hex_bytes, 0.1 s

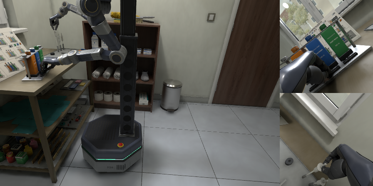R -785 214 1694, -9 100 -2, -98 -9 -20, 0, tips 15 38 124, 16 55 126, 6 43 69, -10 41 61, -21 40 55. L -618 409 1103, -58 82 0, 82 58 1, 0, tips 12 -48 121, 21 -48 125, 4 -53 127, -12 -47 121, -28 -49 110. Base. Camera 1199, 2 45 89, 100 -5 0

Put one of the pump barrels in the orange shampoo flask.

8B781A72A7FC8057ABFF7800800800800800800800800800800800800800800800800800800800800800FFF800800800800800800800800800800800800800800800800800800
